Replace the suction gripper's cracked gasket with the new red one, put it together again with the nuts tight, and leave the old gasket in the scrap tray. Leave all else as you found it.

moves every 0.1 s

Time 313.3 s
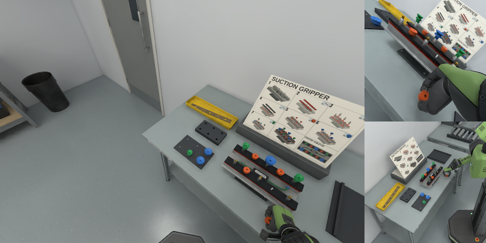C548 R587674275500600500549500587020t515528624i523563625m506564625r490541557e588610182

R502462507500512500500m500494498r500501499
R503466513500516500500t501511497
R505471521500518499500t501513497i499495498m500493497r500501499
R506475529500518499500t501514496i499494498m499492497r500501499
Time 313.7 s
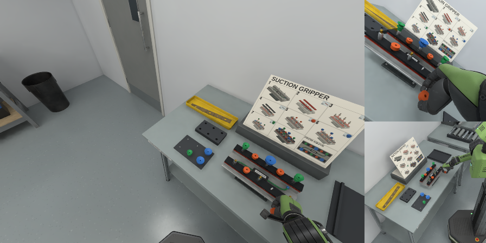C548 R589661282500600501567500574020t515528624i523562625m506563625r490542556e591612189

R508477536500516500500r500501499
R510479540499512500500t501511497i500495499m500493497
R510483537499508500500t501509498i500497499m500494498
R509489529
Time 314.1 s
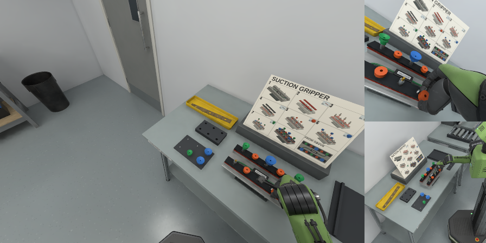C548 R592653297500600500578500562020t515528624i524562625m506563625r490543556e584626208

R506498518500500500500
R503505509501498500500
R502506503501498500500
R501503500
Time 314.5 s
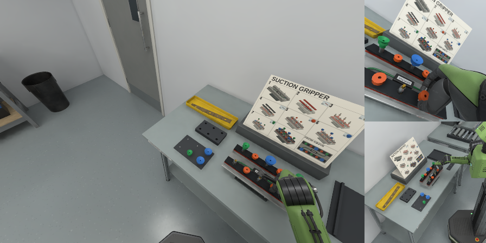C548 R593655301500600500577500564020t516528624i524563625m506563625r490543556e583627214

hold
hold
hold
R500501501500499500500
R500502502
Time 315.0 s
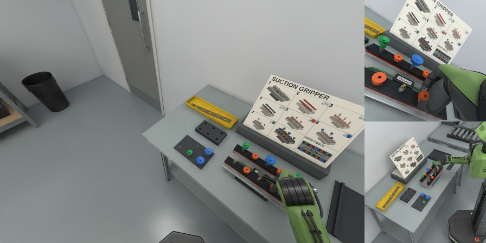C548 R593655301500600500577500564020t516528624i524563625m506563625r490543556e583627213

R499503502500499500500
R499504501500499500500
R499504500500499500500
R500504500500499500500
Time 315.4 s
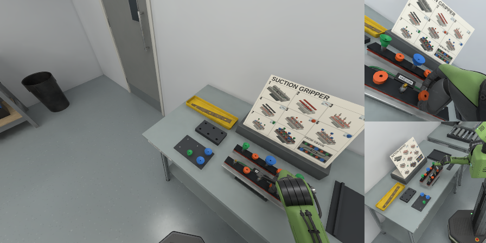C548 R593656301500600500576500565020t516528624i524563625m506563625r490543556e583628213

R500504500500499500500
R500504499
Rt500511497i499496499m500494497
Rt500513497i499495499m500493497
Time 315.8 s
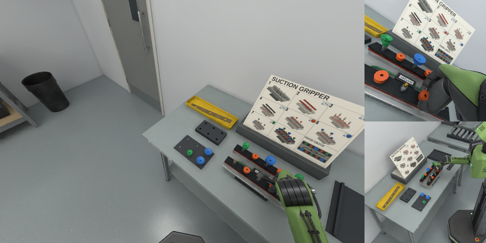C548 R593657301500600501575500566020t516528624i524563625m506563625r490543556e583628213

Rt500514496
hold
R500500500500500500500
hold
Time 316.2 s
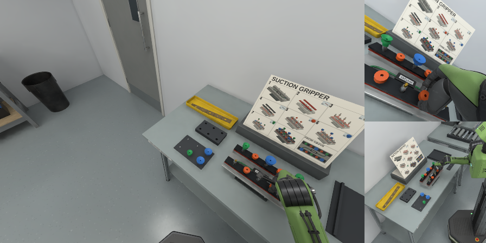C548 R593657301500600501575499566019t515528624i524563625m506563625r490543556e583628213

hold
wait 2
R500500500
hold
hold
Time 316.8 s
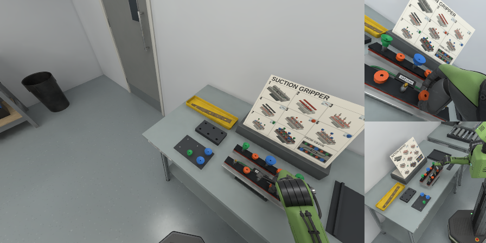C548 R593657301500600501575500566019t515528624i524562625m506563625r490543556e583628213

hold
Rt500510498i499496499m500494498
Rt500503499i500499499m500498499
Rt500499500i500501500m500501500
Rt500498500i500502500m500502500
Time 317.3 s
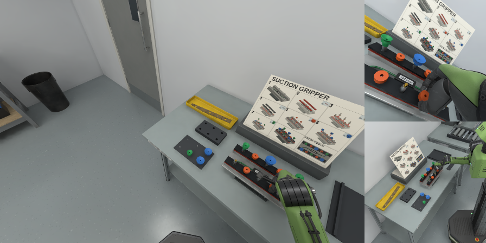C548 R593657301500600501575500566022t515527624i524563625m506564625r490543556e583628213

Rt500497500i500504500m500503500
Rm500503500
Ri500503500
Ri500503500m500502500r500498505
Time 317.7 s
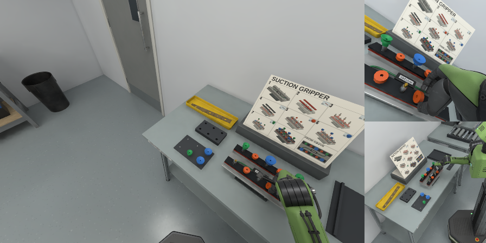C548 R593657301500600501575500566028t515524624i524567625m506568625r490543556e583628213

R501500499500501500500r500497506
R509502490499507500500r500498507
R517504483499513500500r500499505
R517503495r500500504
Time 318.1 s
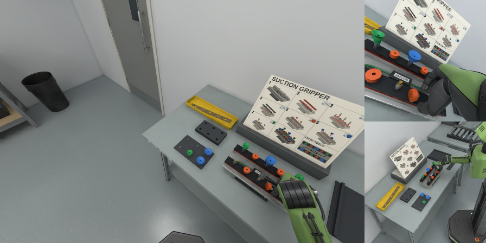C548 R597657297500600500581500559030t515524624i524569625m506569625r490540563e586625210

R510501514500502500500
R496500526500493500500
R484500525500487500500r500500501
R476500514500484500500
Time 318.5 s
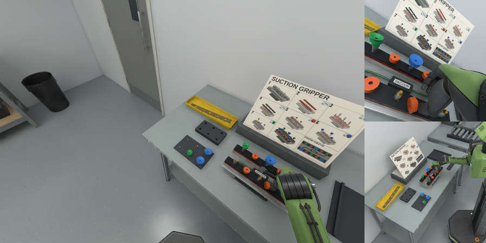C548 R596658305500600500577500564031t514523624i524569625m506569625r490540566e582628217

R475500501500486500500
R480499487501491500500
R490500478501498500500
R504500474500506500500
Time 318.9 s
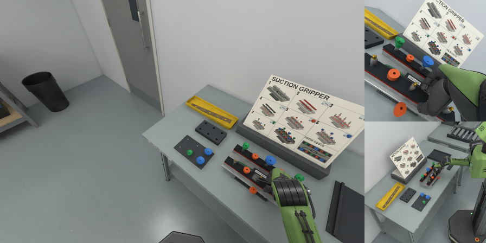C548 R589658302500600500568500573030t515524624i524569625m506569625r490540566e579629212

R515500477500512500500
R523501486499516500500
R525501498500516500500
R519500513500510500500
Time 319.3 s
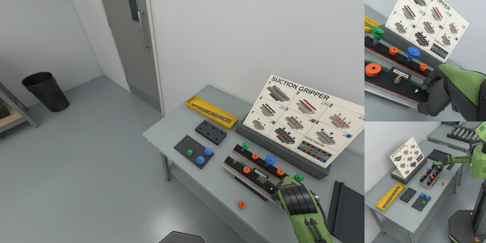C548 R596658296500600500581500559030t515524624i524569625m506569625r490540566e586624209

R510500523500502500500
R496499526500493500500
R485499523500486500500
R476499513500484500500
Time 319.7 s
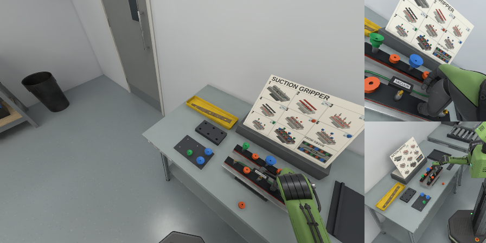C548 R596658305500600500577500564031t514523624i524569625m506569625r490540566e582628217

R475500501500486500500
R480500488500491500500
R490500478500498500500
R504500474500506500500
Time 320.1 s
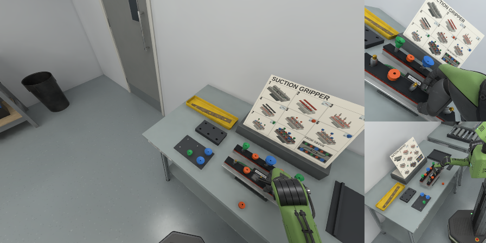C548 R589658302500600500568500573030t515524624i524569625m506569625r490540566e579629212

R516500476500512500500
R523501486500516500500
R525501499500516500500
R519500513500510500500
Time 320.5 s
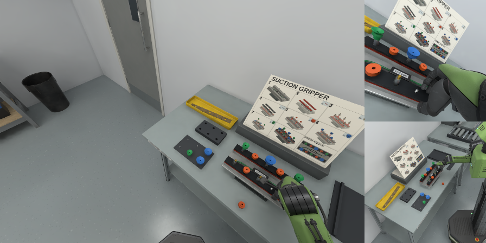C548 R596658296500600500581500559030t515524624i524569625m506569625r490540566e586624209

R509500522500502500500
R496499526500493500500
R485499523500486500500
R477499513500484500500
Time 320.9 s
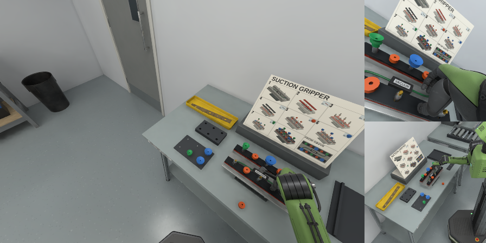C548 R596658305500600500577500564031t514523624i524569625m506569625r490540566e582628217

R475500502500486500500
R480500488500491500500
R489500478500498500500
R504500474500506500500
